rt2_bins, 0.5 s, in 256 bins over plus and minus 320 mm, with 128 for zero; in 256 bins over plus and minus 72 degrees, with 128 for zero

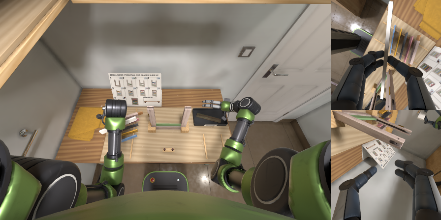R 536 -249 342, 33 88 -35, -33 45 83, 39, tips 0 -29 145, 12 28 146, -12 27 146. L 396 260 364, -14 16 -98, 90 42 -6, 4, tips 0 10 145, 12 -11 146, -12 -10 146. Base. Head 0 60. Camera 99 0 1042, 49 0 -87, 0 -100 0

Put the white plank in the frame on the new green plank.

0 128 128 128 128 128 128 175 128 128 128 128 128 128 128 128 128 149 80 137 128 128 109 255 128 129 128 128 127 128 128 127 128 128 128 128 128 128
